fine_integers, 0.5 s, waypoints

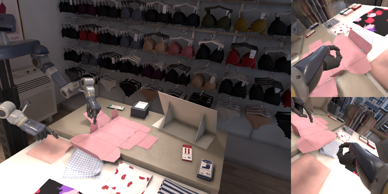R 606 -209 128, 8 27 -96, 96 24 15, 0, tips 33 78 95, 29 110 122, 6 40 64, -9 37 59, -22 38 55. L 653 82 122, -10 -28 -95, -98 16 5, 0, tips 33 -78 94, 28 -110 121, 6 -40 64, -10 -37 59, -22 -38 55. Base. Camera 1460 -783 820, -40 82 -41, 88 46 7
60553,-20909,12792,-18264,-23961,-4018,0,3301,7834,9464,2887,11018,12157,558,4005,6366,-950,3738,5851,-2194,3774,5453,65339,8212,12189,18646,-21838,2183,0,3296,-7829,9399,2849,-10953,12105,572,-3994,6352,-998,-3741,5853,-2196,-3762,5461,0,0,0

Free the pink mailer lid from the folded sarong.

60480,-20946,12792,-18231,-23974,-3924,0,3300,7828,9461,2879,11007,12161,556,4007,6357,-956,3744,5841,-2179,3791,5475,65460,12915,12518,21817,-22641,-70,12,3309,-7891,9422,2847,-10960,12101,569,-3996,6344,-999,-3726,5844,-2173,-3767,5460,-14,12,0
